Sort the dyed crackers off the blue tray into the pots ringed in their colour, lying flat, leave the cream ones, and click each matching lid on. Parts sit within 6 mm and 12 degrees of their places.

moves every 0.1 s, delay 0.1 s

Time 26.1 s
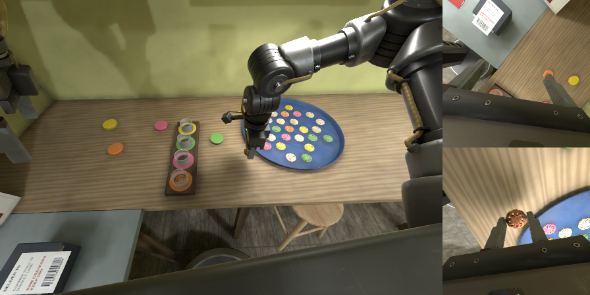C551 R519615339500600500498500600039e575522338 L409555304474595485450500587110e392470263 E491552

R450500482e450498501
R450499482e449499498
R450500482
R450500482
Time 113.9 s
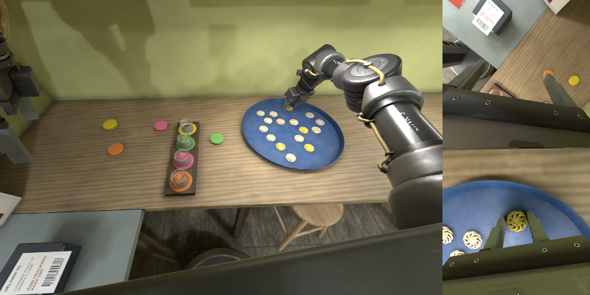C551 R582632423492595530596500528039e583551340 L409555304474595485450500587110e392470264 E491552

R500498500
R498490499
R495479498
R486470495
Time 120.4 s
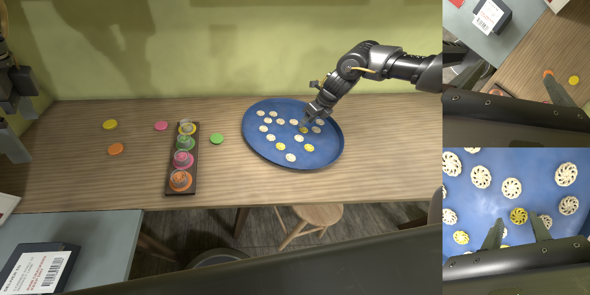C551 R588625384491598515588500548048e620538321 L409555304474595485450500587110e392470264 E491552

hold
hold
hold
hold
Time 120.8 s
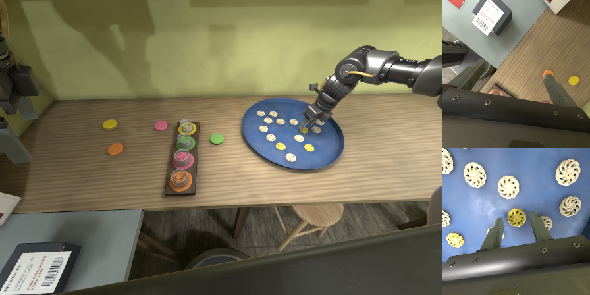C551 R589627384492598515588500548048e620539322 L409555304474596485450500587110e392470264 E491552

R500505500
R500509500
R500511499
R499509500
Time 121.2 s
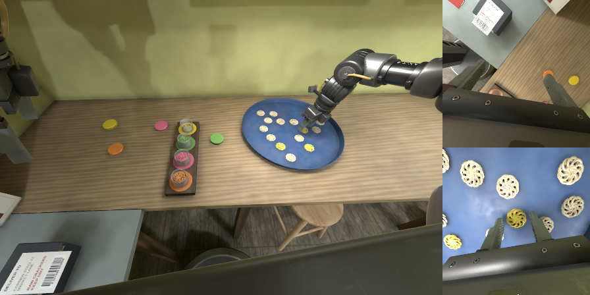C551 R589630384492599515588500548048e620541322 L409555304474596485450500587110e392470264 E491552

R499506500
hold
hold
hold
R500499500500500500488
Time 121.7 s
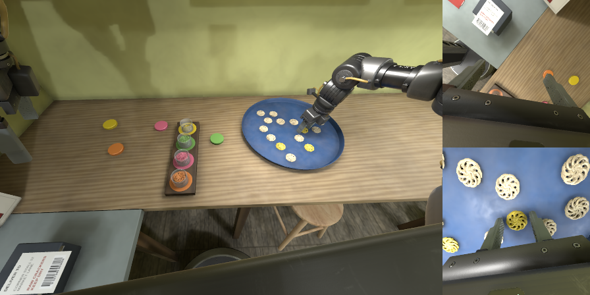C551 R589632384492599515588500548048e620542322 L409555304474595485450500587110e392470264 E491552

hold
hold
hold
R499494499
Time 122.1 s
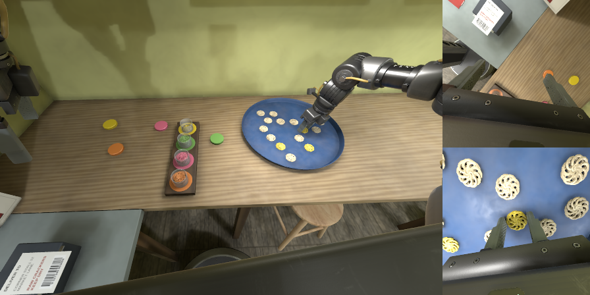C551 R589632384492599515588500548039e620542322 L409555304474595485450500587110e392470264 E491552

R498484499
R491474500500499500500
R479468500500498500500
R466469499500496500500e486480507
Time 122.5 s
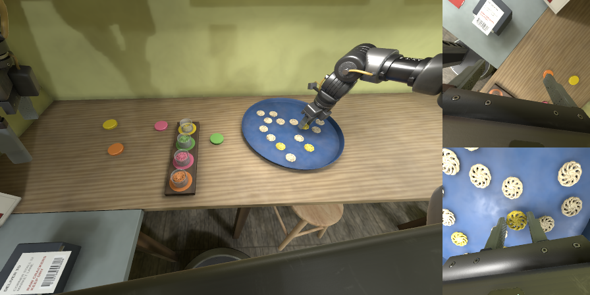C551 R586624384492598515588500548039e620539322 L409555304474595485450500587110e392470264 E491552

R456476499500496500500e480482511
R450485500500496500500
R447493500500496500500
R447498499499496500500
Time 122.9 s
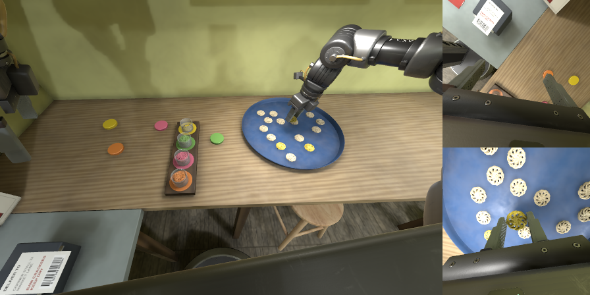C551 R568615384491598515585500553039e612532326 L409554304474595485450500587110e393470263 E491552

R447499499499497500500
R447499499500497501500
R447500499500496501500
R447500499500496500500
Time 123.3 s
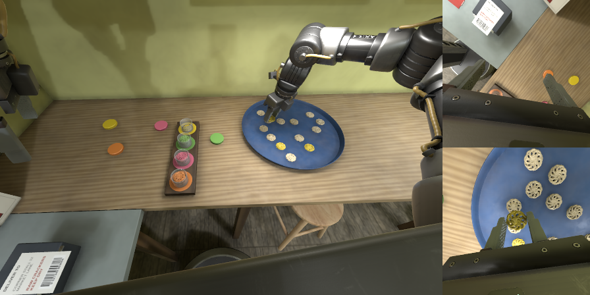C551 R546615384490598514582500557039e598531333 L409555304474595485450500587110e393470263 E491552

R446500500500496500500
R447500499501496500500e456497511
R448500499501496500500
R447499499500497501500
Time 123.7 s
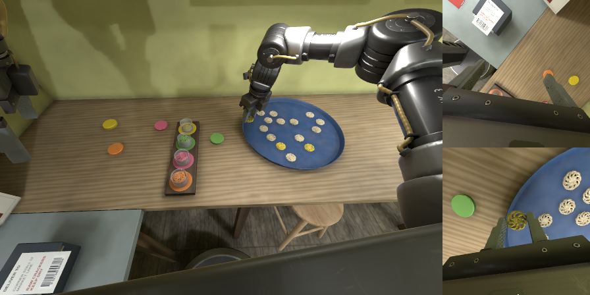C551 R523615383489598514578500562039e581531339 L409555304474595485450500587110e393470263 E491552

R447500499500497501500
R447500499500496500500
R447499499500496500500
R447499499500496500500
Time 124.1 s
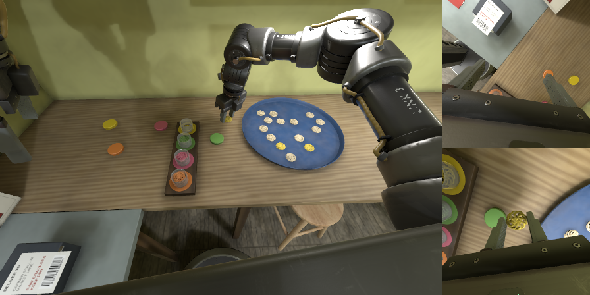C551 R500615383488599513575500566039e560532341 L409555304474595485450500587110e392470263 E491552

R447499499501496500500
R447500499501497500500
R447500499500497501500
R451501500500496500500
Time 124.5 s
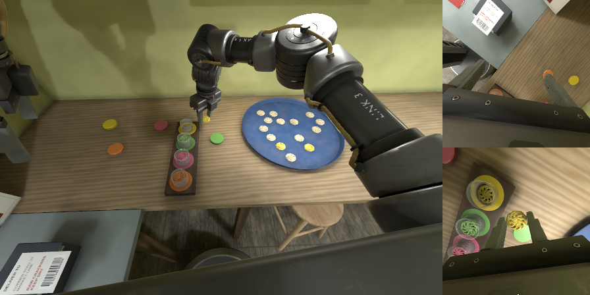C551 R478615383488599512571500570039e537533338 L409555304474595485450500587110e392470263 E491552

R457502500501496500500
R467505499501496500500
R480508500501497500500
R491507501501498500500
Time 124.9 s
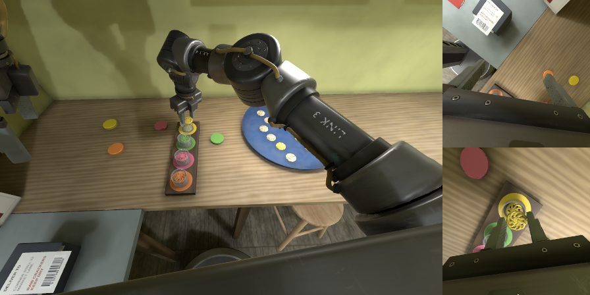C551 R463616383487599511568500574039e514538330 L409555304474596485450500587110e393470263 E491552

R497504501
R500501500500499501500
R500500500
R500499500500500500500
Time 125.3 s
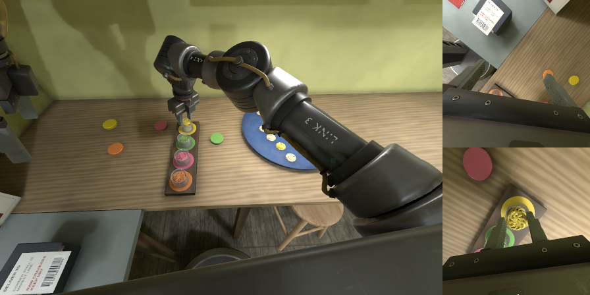C551 R460618383486598511566500575039e510541328 L409555304474595485450500587110e392470263 E491552

hold
hold
R501500500500500500509
hold
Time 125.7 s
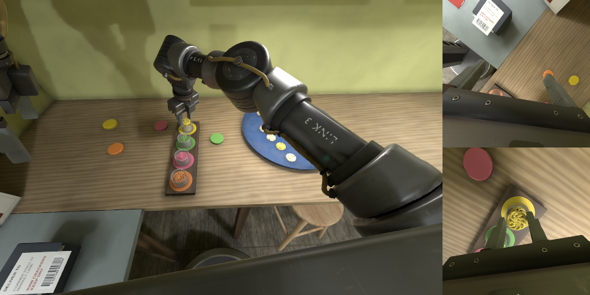C551 R460618383487598511566500575039e510541328 L409555304475596485450500587110e393470263 E491552

hold
hold
R504497499
R513492498
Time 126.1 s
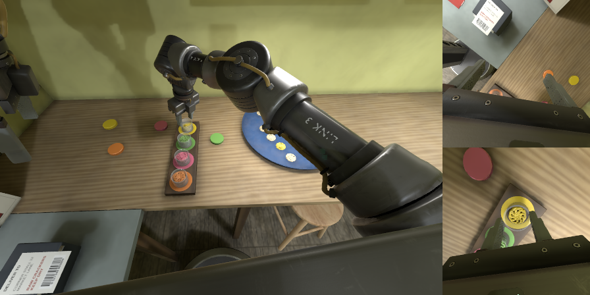C551 R460618383486598511566500575048e510541328 L409555304474596485450500587110e392470263 E491552

R527490496500501500500
R541493493
R550497490
R554499489
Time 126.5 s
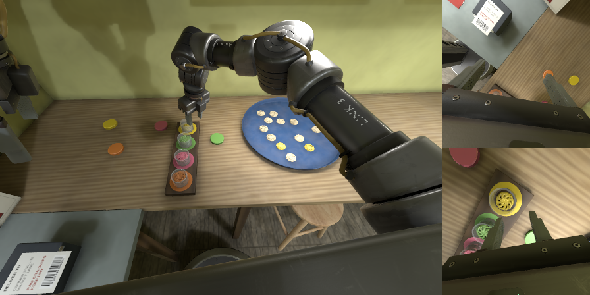C551 R473615380487598512567500575048e527535335 L409555304475596485450500587110e392470263 E491552

R556500489
R556500489
R556500489499501499500e557494502
R556500489e556494498
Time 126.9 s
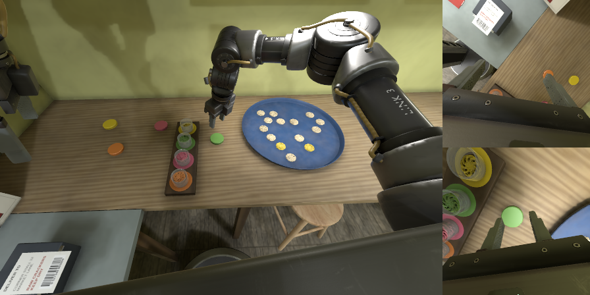C551 R493615376487598512567500575048e555533341 L409555304475596485450500587110e392470263 E491552

R556500489e555496495
R556500489
R556500489499501500500
R556501489
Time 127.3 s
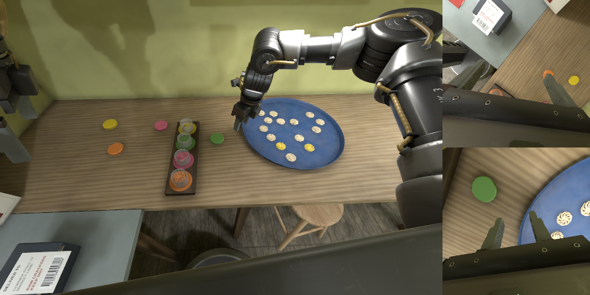C551 R519614371487598512567500574048e579531339 L409555304475596485450500587110e392470263 E491552

R556500489
R555500490
R555500490
R556500489500501499500e546499474
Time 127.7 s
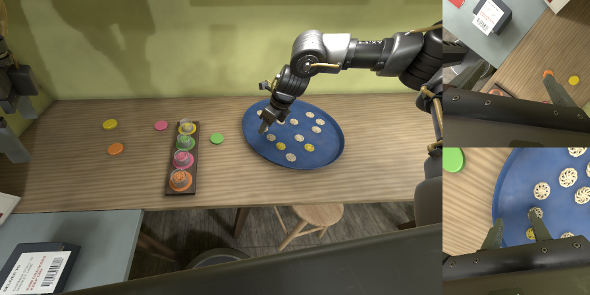C551 R543614367487598512568500573048e601532332 L409555304475596485450500587110e392470263 E491552

R555500489
R554501489
R554504490
R555509490499501500500
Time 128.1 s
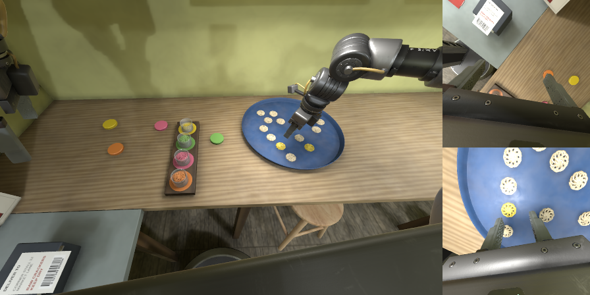C551 R563614363488598512568499573048e620533321 L409555304475596485450500587110e392470263 E491552

R550515491
R539521492
R525523495
R512520498
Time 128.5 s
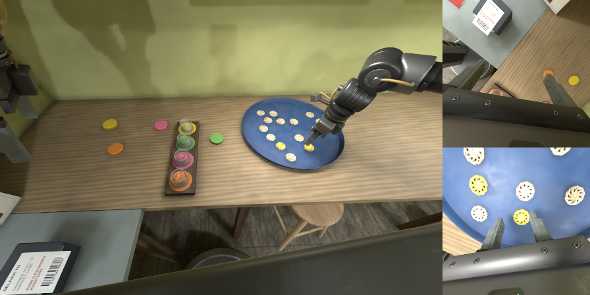C551 R585622359488599511569500572048e633538309 L409554304474595485450500587110e392470263 E491552

R504513499
hold
R500501500
hold
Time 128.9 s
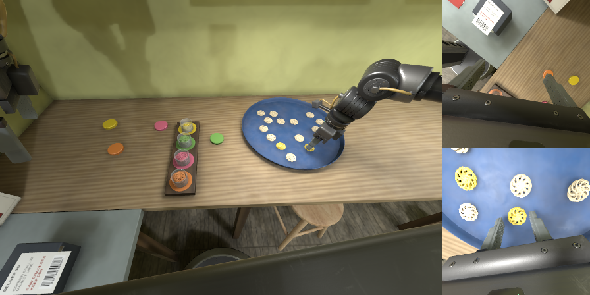C551 R587626358488599511569500572048e635541307 L409555304474596485450500587110e392470263 E491552

hold
R499505500e498499502
R499511500e500500501
R500512500501500500500
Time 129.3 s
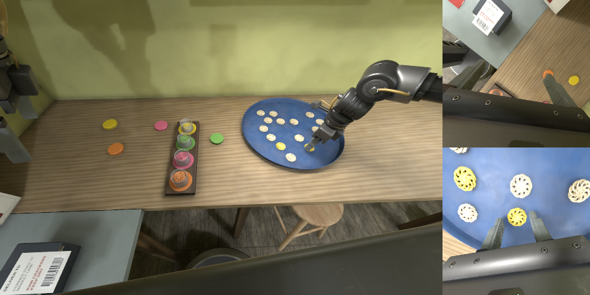C551 R587627359488599511569500572048e634541308 L409555304474595485450500587110e392470263 E491552

R500510500
R500506500
hold
hold
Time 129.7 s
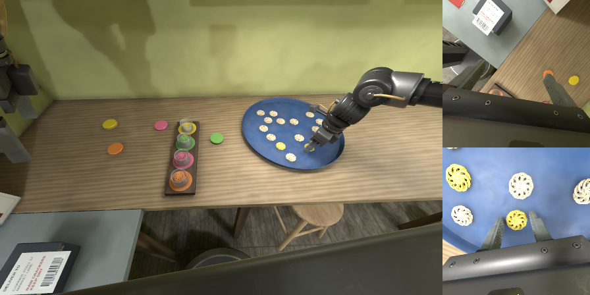C551 R587631359488598512569500572048e634542308 L409554304474595485450500587110e392470263 E491552

hold
R500500500500500500489
hold
hold
hold
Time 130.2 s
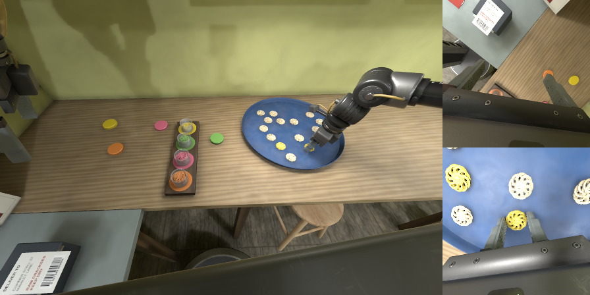C551 R587631359488598512569500572039e634542308 L409554304474595485450500587110e392470263 E491552

R499494500
R498484500
R490473502
R479467504
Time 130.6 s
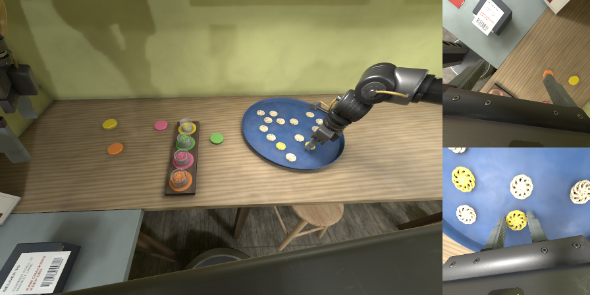C551 R586627359488598512569500572039e634541308 L409554304474595485450500587110e392470263 E491552

R467469506
R457476508
R451486510
R449494510e464490530
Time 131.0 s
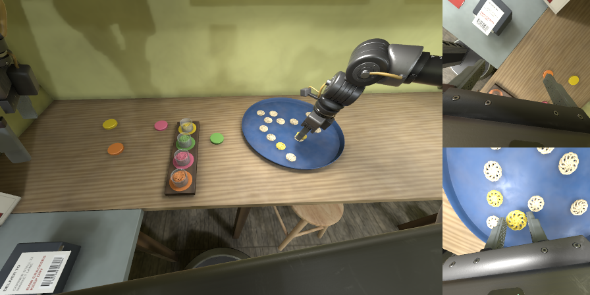C551 R571616362488598513569499572039e627535314 L409554304474595485450500587110e393470263 E491552

R448498510e462492529
R447499510e459495528
R447500510e457497526
R448499510
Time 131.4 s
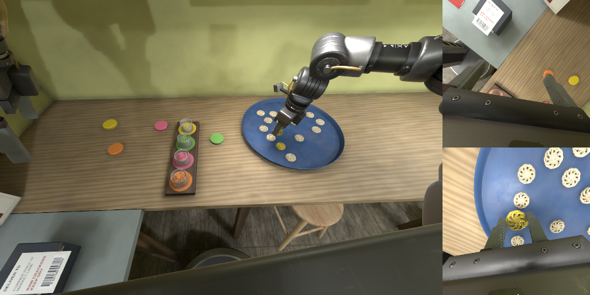C551 R549615366488599512569500572039e611532327 L409555304474595485450500587110e392470263 E491552

R448500510
R448500510
R447500510500500501500
R448499510
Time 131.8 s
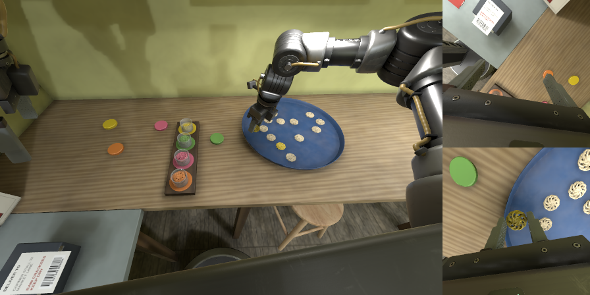C551 R527615370488599512569500572039e591531336 L409554304474595485450500587110e392470263 E491552

R448500509
R448500509
R448499510
R448499510
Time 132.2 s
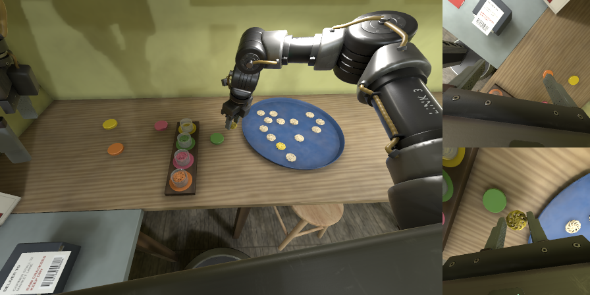C551 R505615374487599512569500572039e570532341 L409555304474595485450500587110e392470263 E491552

R448500510
R448500510
R448500510
R448500510
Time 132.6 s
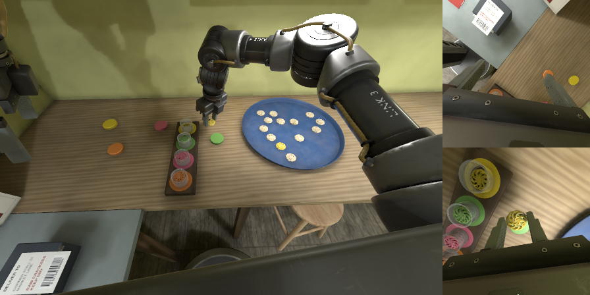C551 R483615379487599511569501572039e546534340 L409555304474595485450500587110e392470263 E491552

R452501509
R458502508
R468505507
R480508505
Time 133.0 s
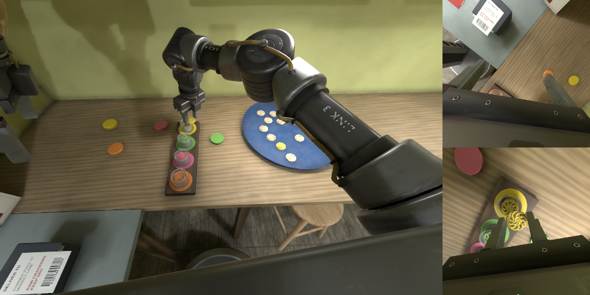C551 R464616382487599511569501572039e519537332 L409555304474595485450500587110e393470263 E491552

R491507503
hold
R500501501
hold
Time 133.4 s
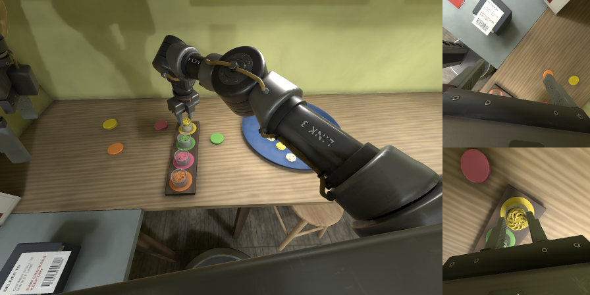C551 R460618383487598512569500572039e508542327 L409555304474596485450500587110e393470263 E491552

hold
R500499500500500500509
hold
hold
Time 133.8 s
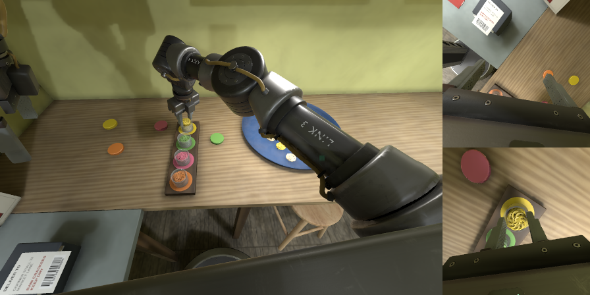C551 R460618383487598512569500572039e508542326 L409555304475596485450500587110e393470263 E491552

hold
R504497499
R512492497
R525490495500499500500
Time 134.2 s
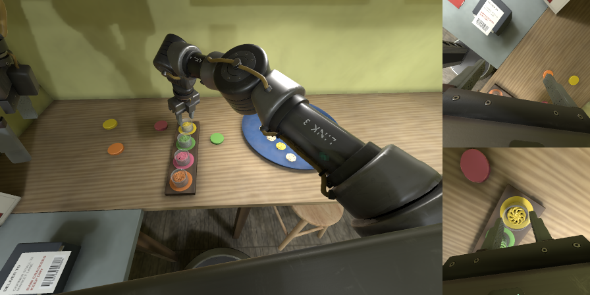C551 R461617383487598512569500572048e510542327 L409555304475596485450500587110e393470263 E491552

R538493492
R548496489500498500500e569485525
R552499487e569488519
R553500487
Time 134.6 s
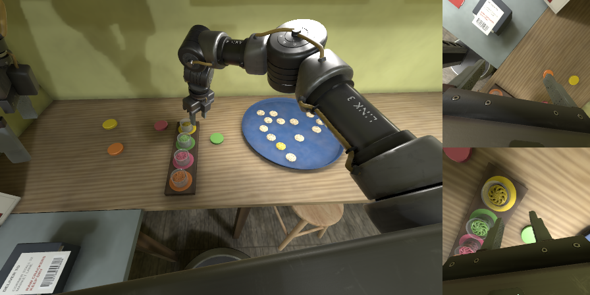C551 R477614379487598513568499574048e533535337 L409554304474595485450500587110e392470263 E491552

R553500487499499500500e562489507
R553501487499498500500e558488502
R555501487e558492499
R554500487499499500500e556498497
